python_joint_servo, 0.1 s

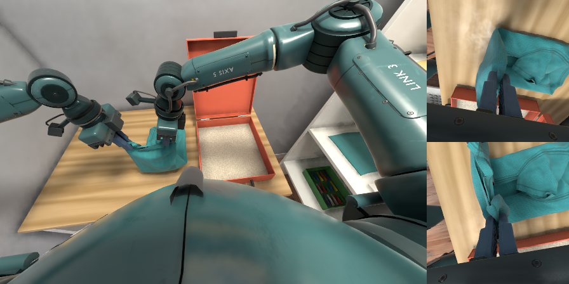R joints 102 7 -106 96 -79 57 -3, 397 104 174, 2 30 -95, 100 -1 2, 5. L joints 91 64 -94 119 95 -76 -36, 396 221 173, 2 -22 -98, 100 1 2, 5. Torso joints 415. Base. Camera 103 -10 534, 60 -8 -80, -13 -99 0
right.servo_j([1.778, 0.121, -1.848, 1.680, -1.387, 0.995, -0.058])
right.gripper.move(0.005)
left.servo_j([1.583, 1.121, -1.634, 2.076, 1.663, -1.333, -0.628])
left.gripper.move(0.005)
torso.move(0.415)
base.move(0.000, 0.000, 0.000)

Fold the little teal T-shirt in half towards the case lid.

right.servo_j([1.775, 0.109, -1.852, 1.625, -1.391, 1.009, -0.091])
right.gripper.move(0.004)
left.servo_j([1.575, 1.095, -1.622, 2.017, 1.658, -1.316, -0.663])
left.gripper.move(0.007)
